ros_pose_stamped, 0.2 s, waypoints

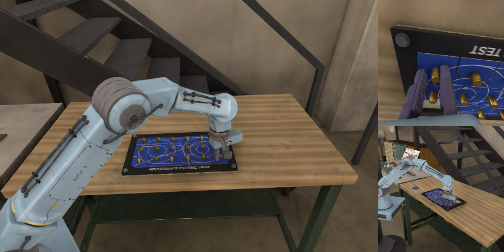R 669 -54 30, 0 0 -100, -94 34 0, 21. Base. Camera 178 -485 594, 54 63 -56, 75 -66 -3
pose: {position: {x: 0.6692, y: -0.0541, z: 0.0305}, orientation: {x: -0.573, y: 0.820, z: 0.000, w: 0.002}}
gripper: {position: 0.0211}
base: {forward: 0.0000, left: 0.0000, turn_left: 0.000}

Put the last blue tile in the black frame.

pose: {position: {x: 0.6673, y: -0.0528, z: 0.0385}, orientation: {x: -0.574, y: 0.819, z: -0.001, w: 0.002}}
gripper: {position: 0.0301}
